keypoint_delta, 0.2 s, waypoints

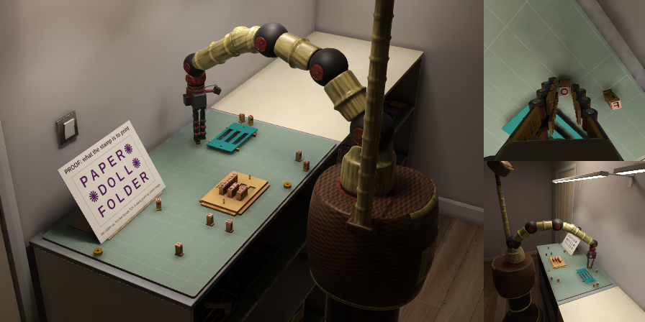R -165 1267 2340, 1 100 -1, -35 1 94, 22. Base. Camera 2228, 0 51 86, 100 0 0

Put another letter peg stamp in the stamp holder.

R501500499494500513503499490 B501500500
